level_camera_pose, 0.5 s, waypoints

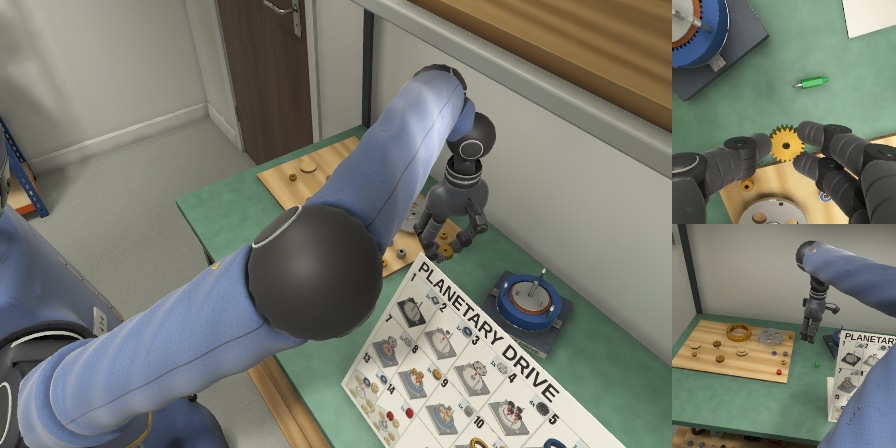R 203 735 665, -1 100 1, -97 0 -24, 20, tips 0 -22 176, 15 21 178, -15 19 178. Base. Camera 844, -1 71 71, 100 2 0
R551684416499600501403500476020t500500500i500500500m500500500 B500500500

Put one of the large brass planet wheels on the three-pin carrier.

R592677389501600500410500457005t500512496i500490497m500490497
